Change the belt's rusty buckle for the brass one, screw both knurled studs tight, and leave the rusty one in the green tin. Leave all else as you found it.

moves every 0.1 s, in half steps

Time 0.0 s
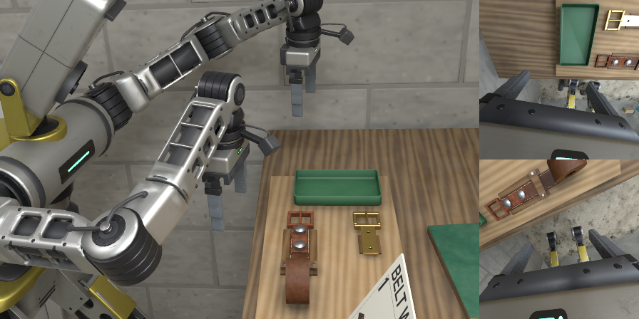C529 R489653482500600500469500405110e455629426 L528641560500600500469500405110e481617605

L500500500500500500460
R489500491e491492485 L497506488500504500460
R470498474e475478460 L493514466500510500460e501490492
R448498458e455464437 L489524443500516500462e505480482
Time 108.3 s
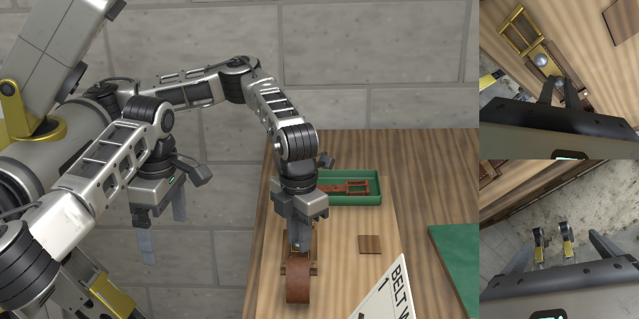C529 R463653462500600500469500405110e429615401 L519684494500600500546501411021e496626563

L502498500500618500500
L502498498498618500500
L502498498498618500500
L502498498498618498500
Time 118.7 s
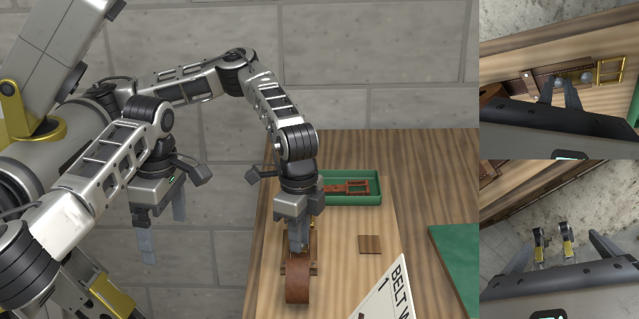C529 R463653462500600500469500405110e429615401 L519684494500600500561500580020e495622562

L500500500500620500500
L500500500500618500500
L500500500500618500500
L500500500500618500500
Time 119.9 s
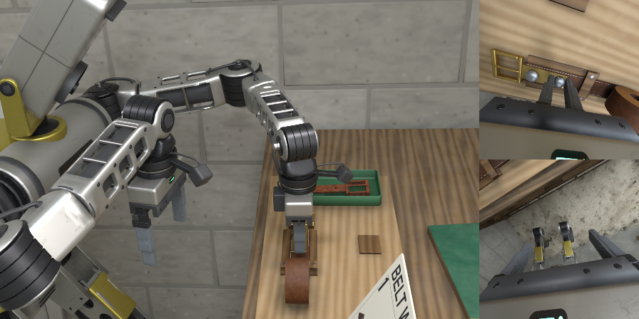C529 R463653462500600500469500405110e429615401 L519684494500600500482500402020e497628563

L500500500500618500500
L500500500500594500500e500500500
L500500500500548500500
hold
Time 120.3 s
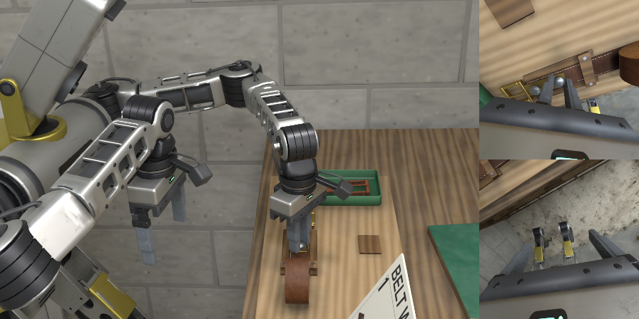C529 R463653462500600500469500405110e429615401 L519684494500600500435500424021e497629563

hold
L500500500500530500504
L500500498500554500500
L500500498500542500500
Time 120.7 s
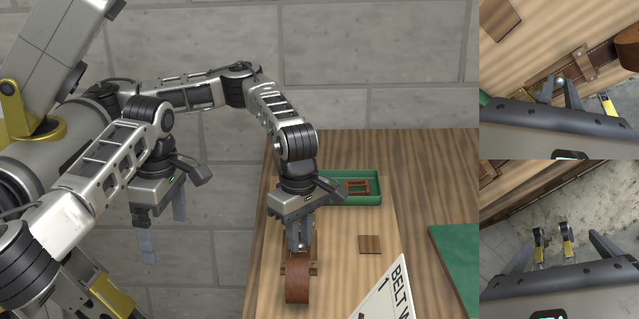C529 R463653462500600500469500405110e429615401 L519684494500600500419500441021e497629563

L500500500500516500514
L498500500500504500505
L500500500500500500494
hold
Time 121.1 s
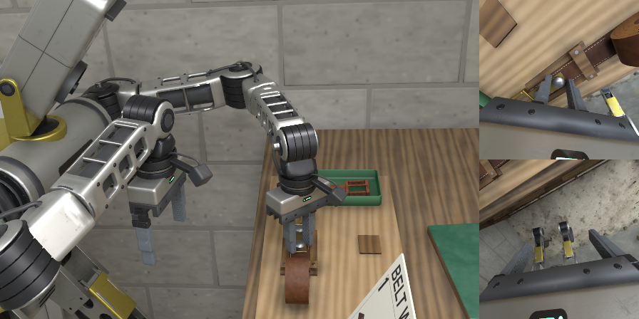C529 R463653462500600500469500405110e429615401 L519684494500600500417500444029e497629563

L500500500500500500497
hold
hold
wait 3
L500484500
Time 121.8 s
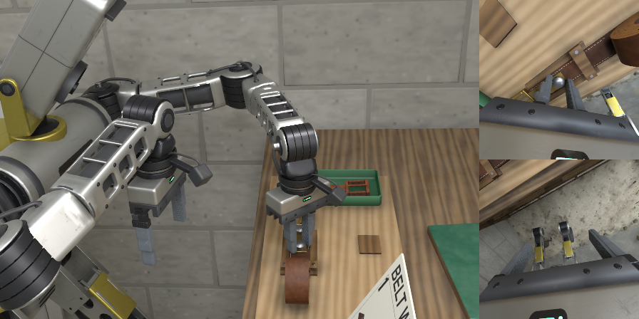C529 R463653462500600500469500405110e429615401 L519684494500600500417500445026e497629563

L500462500
L496442500
L492432505500500500540
L483426515500500500540
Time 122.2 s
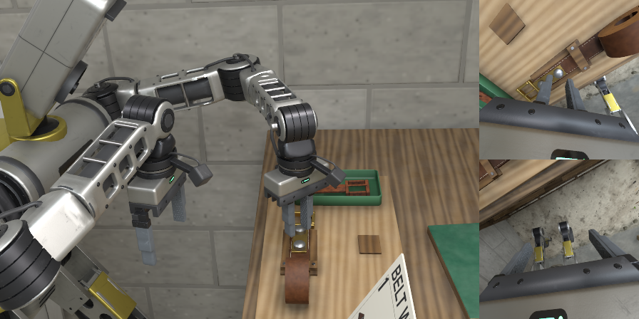C529 R463653462500600500469500405110e429615401 L518672495500600500417500444032e496624563

L474428526500500500540
L465436533500500500540
L461448535502500502538
L466462531e490476531
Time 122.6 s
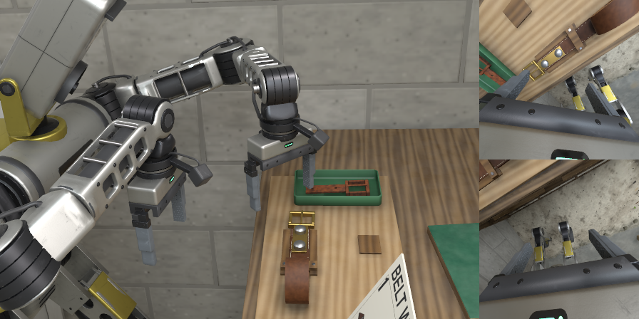C529 R463653462500600500469500405110e429615401 L511658501500600500417500444110e494618570

L476474522
L487486511500500500500
hold
L500500500
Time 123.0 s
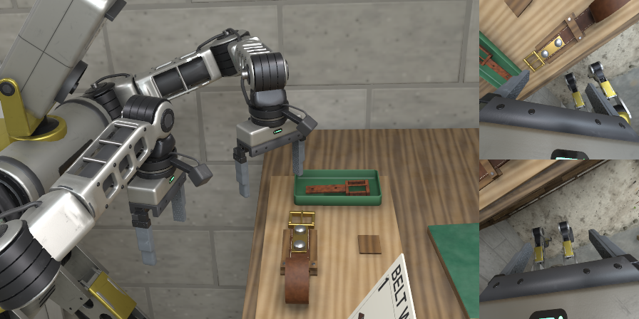C529 R463653462500600500469500405110e429615401 L508655504500600500417500445110e493615573

L500500500
hold
hold
hold
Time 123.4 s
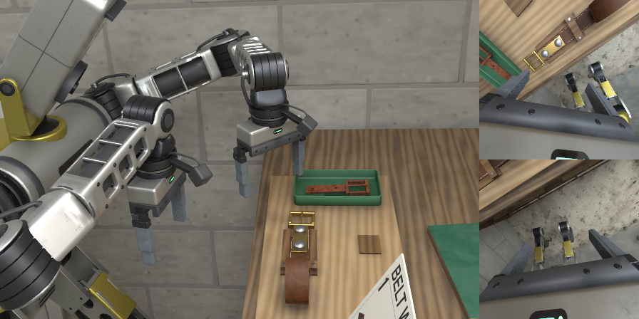C529 R463653462500600500469500405110e429615401 L508655504500600500417500445110e493615573

hold
hold
hold
hold
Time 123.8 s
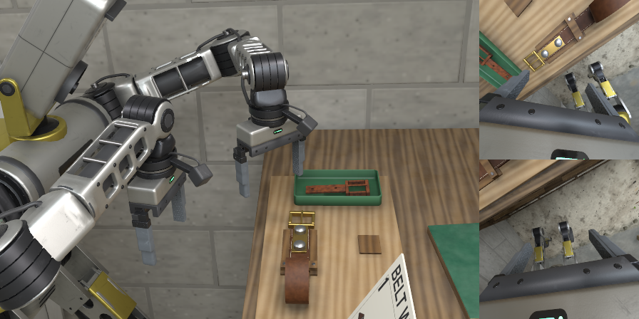C529 R463653462500600500469500405110e429615401 L508655504500600500417500445110e493615573

done
